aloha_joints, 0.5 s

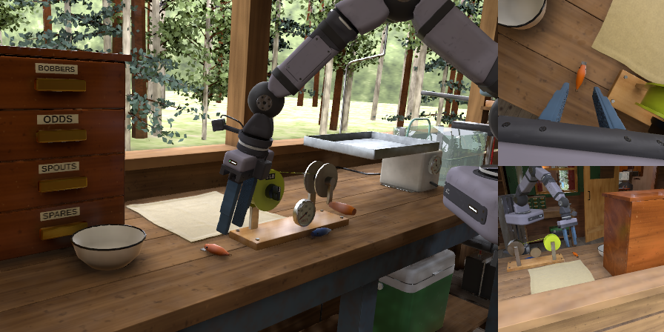R joints 10 42 96 -8 29 22, 566 -106 77, 21 -10 -97, -43 -90 0, 50. Torso joints 889. Camera 484 834 398, 5 -98 -20, -100 -7 6
[0.172, 0.728, 1.674, -0.135, 0.511, 0.387, 0.39, 0.889]

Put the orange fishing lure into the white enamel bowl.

[0.175, 0.865, 1.564, -0.152, 0.470, 0.415, 0.37, 0.889]
